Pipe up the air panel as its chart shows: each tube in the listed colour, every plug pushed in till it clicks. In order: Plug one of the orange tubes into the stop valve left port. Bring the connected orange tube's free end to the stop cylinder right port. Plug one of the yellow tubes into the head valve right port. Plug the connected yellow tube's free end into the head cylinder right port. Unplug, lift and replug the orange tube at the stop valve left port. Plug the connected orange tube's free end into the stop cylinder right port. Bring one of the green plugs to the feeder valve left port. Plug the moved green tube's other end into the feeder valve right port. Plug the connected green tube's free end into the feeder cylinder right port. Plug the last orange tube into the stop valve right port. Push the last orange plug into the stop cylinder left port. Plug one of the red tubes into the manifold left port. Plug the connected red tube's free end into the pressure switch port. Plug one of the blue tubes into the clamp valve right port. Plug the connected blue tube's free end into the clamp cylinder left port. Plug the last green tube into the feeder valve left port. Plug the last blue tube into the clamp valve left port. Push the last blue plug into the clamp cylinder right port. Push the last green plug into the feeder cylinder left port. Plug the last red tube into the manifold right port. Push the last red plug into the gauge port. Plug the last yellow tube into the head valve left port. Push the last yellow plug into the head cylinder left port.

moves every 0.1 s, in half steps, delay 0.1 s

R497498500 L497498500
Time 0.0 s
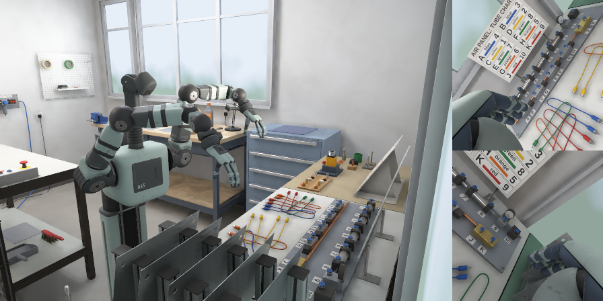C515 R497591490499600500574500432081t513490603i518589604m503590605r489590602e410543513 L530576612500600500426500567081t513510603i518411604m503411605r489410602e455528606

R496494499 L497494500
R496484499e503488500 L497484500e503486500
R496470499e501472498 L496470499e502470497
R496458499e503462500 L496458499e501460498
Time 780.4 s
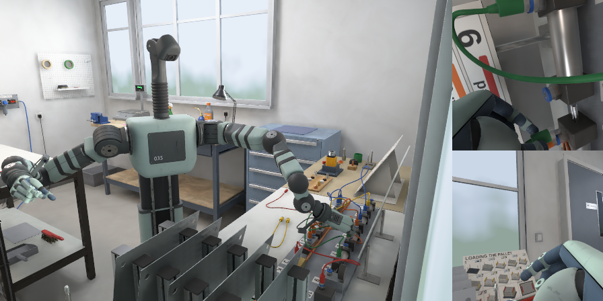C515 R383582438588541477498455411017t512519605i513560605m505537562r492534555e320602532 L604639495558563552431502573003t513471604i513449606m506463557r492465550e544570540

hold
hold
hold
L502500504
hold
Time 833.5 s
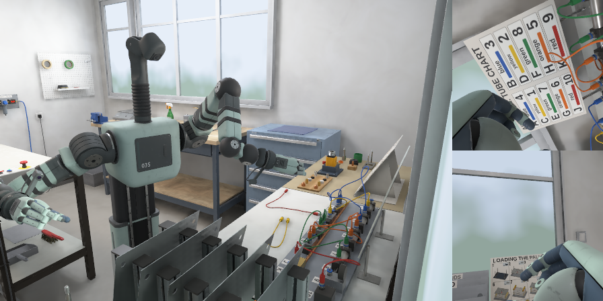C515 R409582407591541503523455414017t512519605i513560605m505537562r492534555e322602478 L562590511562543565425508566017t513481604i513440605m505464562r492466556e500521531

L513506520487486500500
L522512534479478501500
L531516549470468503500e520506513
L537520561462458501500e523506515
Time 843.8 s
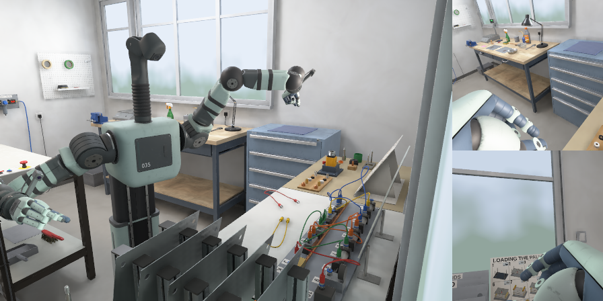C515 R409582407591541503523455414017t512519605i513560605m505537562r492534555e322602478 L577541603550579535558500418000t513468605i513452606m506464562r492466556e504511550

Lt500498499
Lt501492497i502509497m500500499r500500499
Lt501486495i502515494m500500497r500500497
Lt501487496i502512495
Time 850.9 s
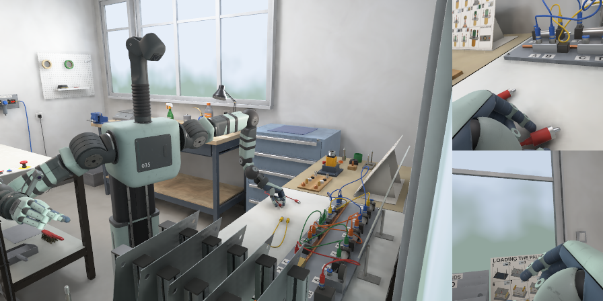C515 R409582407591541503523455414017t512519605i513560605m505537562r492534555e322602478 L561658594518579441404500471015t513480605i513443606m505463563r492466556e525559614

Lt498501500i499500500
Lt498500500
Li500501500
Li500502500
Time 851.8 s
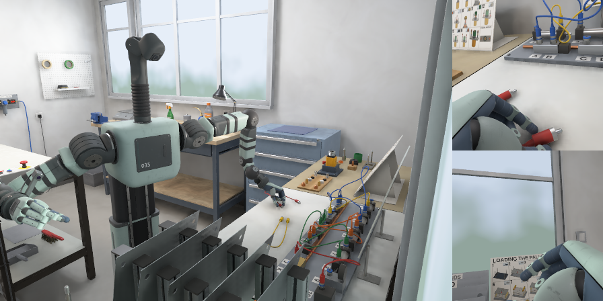C515 R409582407591541503523455414017t512519605i513560605m505537562r492534555e322602478 L562658594518579441404500471008t514476605i514448606m505463563r492466556e525559615

Lt498494499
Lt498496499
Lt500490497i502511496m500500498r500500498
Lt501484494i503517492m500500497
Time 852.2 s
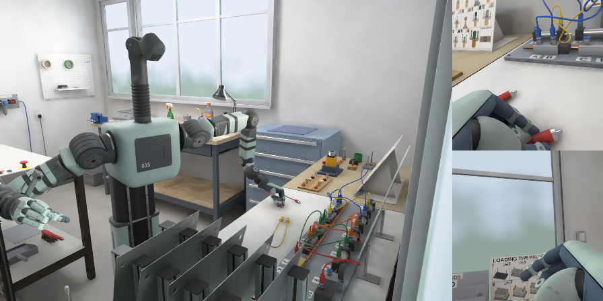C515 R409582407591541503523455414017t512519605i513560605m505537562r492534555e322602478 L562658594518579441404501471004t514474605i513451606m505463563r492466556e525559615

Lt501483494i503518492r500500497
Lt500482494i503518492m500500497
Lr500500498
Lm500500497r500500498
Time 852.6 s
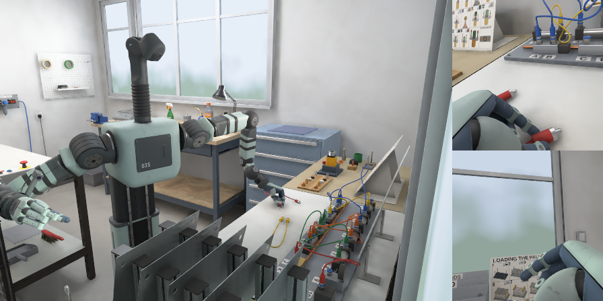C515 R409582407591541503523455414017t512519605i513560605m505537562r492534555e322602478 L562659594518579441404501471003t514473604i513452605m505463560r492466553e525559615

hold
Lm500500497r500500498
Lt500486496i503514495r500500498
Lt499488496i502512496m500500498r500500498
Lt499490497i501510497m500500498r500499498
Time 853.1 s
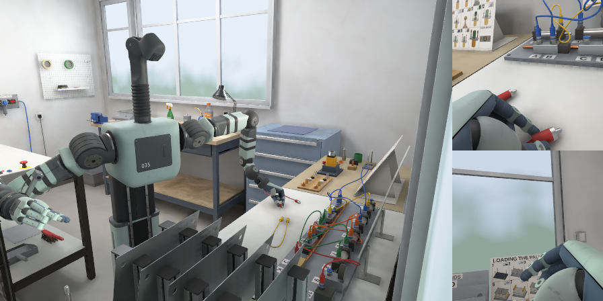C515 R409582407591541503523455414017t512519605i513560605m505537562r492534555e322602478 L562659594518579441404501471003t515473605i515452606m505463555r492466550e525559615

Lt498492498i500509497m500500498
Lt499493498i501508497
Lt499493498r499499500
Lt499494498i501507498m500500501
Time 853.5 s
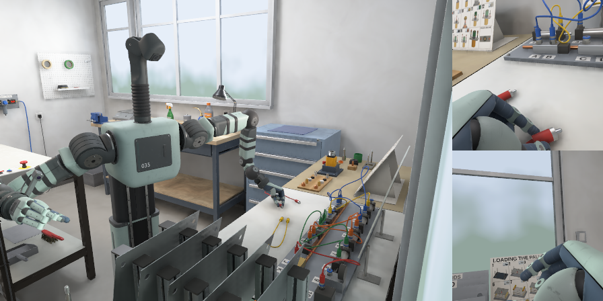C515 R409582407591541503523455414017t512519605i513560605m505537562r492534555e322602478 L562659594518579441404501471003t515473605i514451606m505463553r492465548e525559615

Lm500500502r500500501
Li500506498
L497504500t498494499m500500502r500500502
L497496500
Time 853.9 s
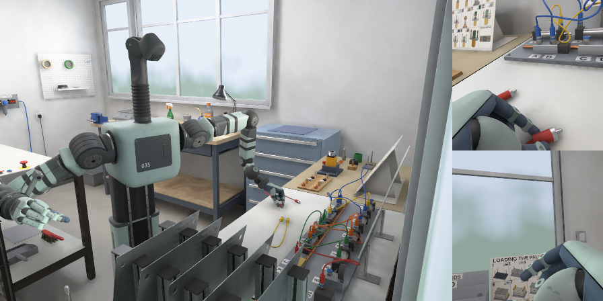C515 R409582407591541503523455414017t512519605i513560605m505537562r492534555e322602478 L562659594518579441404501471004t514473604i514451606m505463555r492465549e525559615

L498486503t499495499r500500501
L499478502m500500501
L497470500t501494499
L498466499
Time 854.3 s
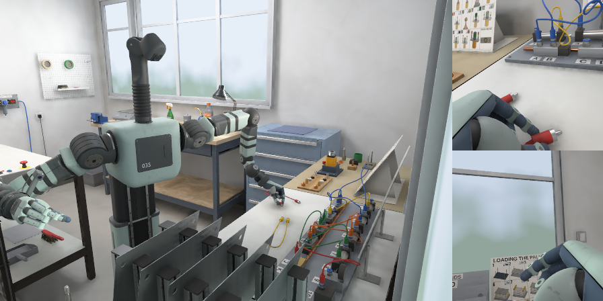C515 R409582407591541503523455414017t512519605i513560605m505537562r492534555e322602478 L562655594517579441404500471004t513474605i513451606m505463557r492465550e526556613

L500474500r500500501
L499488502
hold
hold
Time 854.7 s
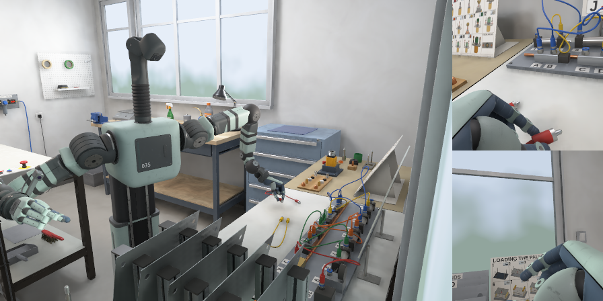C515 R409582407591541503523455414017t512519605i513560605m505537562r492534555e322602478 L562651594518579441404500471004t513474605i513451606m505463557r492465551e526552610

L498498499500502500500
L493492490500512497500
L484484478500526497500
L480480470500534497500
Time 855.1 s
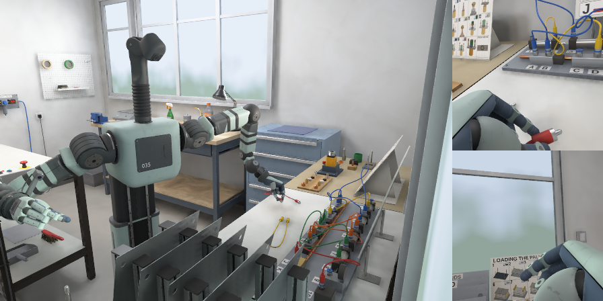C515 R409582407591541503523455414017t512519605i513560605m505537562r492534555e322602478 L560649592513579440402501481004t513474605i513451606m505463557r492465551e527552610

L480478467499536494500
L478478466499538494500
L478478466499538494500
L478478466498538496500
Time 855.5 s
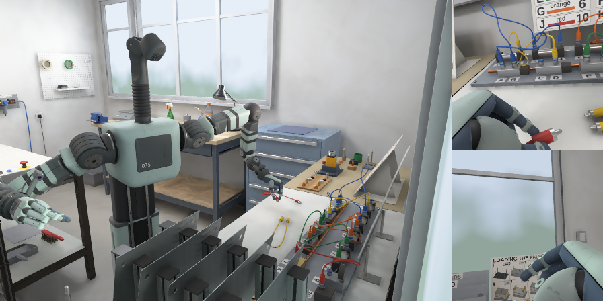C515 R409582407591541503523455414017t512519605i513560605m505537562r492534555e322602478 L556645585500579438400504505004t513474605i513451606m505463557r492465551e527550608

L478478466498540496500
L480478464499540494500
L478478466501538496500t502493498i501505499e496480495
L478478466501538496500e492476501
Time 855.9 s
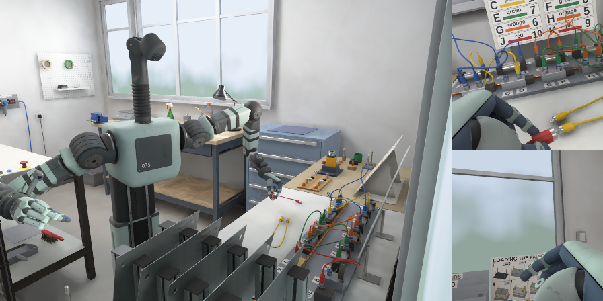C515 R409582407591541503523455414017t512519605i513560605m505537562r492534555e322602478 L551641577485579440406508534004t513474605i513451606m505463557r492465551e528548605

L478476466499538494500
L477478465498538496500
L478478463498538496500t500495499i501507498
L478478463499540494500
